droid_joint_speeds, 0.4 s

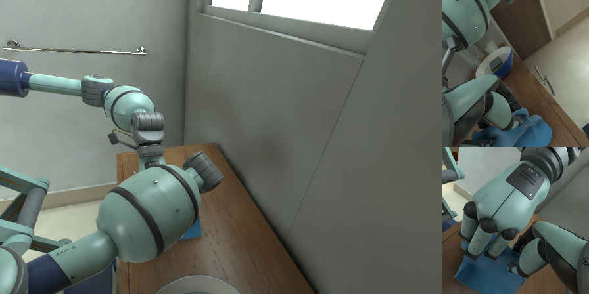R joints 81 46 -81 79 115 -72 -62, 583 -207 79, 1 0 -100, 0 100 0, 10, tips 15 33 125, 22 58 126, 3 57 126, -13 50 121. L joints 82 -3 -82 71 91 -61 -20, 501 -210 88, 0 1 -100, 0 100 1, 10, tips 14 -33 125, 21 -58 126, 4 -58 125, -13 -53 122. Torso joints 319. Camera 473 -627 548, 37 76 -53, 92 -37 11

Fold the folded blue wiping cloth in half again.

[-0.09, 0.02, 0.00, -0.05, -0.01, 0.03, -0.11, 1.00, 0.000, 0.000, 0.000, 0.000, 0.000, 0.000, 0.000, 0.000, 0.000, 0.000, 0.000, 0.000, -0.02, -0.08, -0.13, -0.11, 0.04, 0.13, -0.05, 0.93, 0.000, 0.000, 0.000, 0.000, 0.000, 0.000, 0.000, 0.000, 0.000, 0.000, 0.000, 0.000, -0.001]
